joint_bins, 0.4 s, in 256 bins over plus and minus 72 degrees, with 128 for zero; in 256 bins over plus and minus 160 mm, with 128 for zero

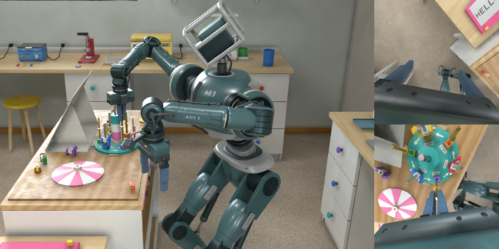R joints -4 110 9 130 -72 80 -50, 315 -341 176, 0 0 -100, -100 -1 0, 6. L joints 121 53 -110 82 107 -97 27, 500 344 255, 0 0 -100, 0 -100 0, 110. Torso joints 306. Base. Camera 1003 1372 887, -47 -80 -38, -86 51 0

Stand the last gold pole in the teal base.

128 128 127 128 128 127 128 0 128 128 128 128 128 128 128 255 128 128 128 128
